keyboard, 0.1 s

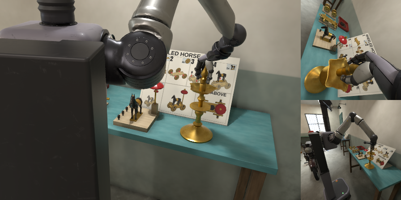R 207 323 852, 0 100 0, -48 0 88, 36, tips 13 15 104, 18 64 105, 3 63 105, -10 64 102. Base. Camera 566, 2 44 90, 100 -4 0

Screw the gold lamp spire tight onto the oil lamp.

> d1 q13 x1
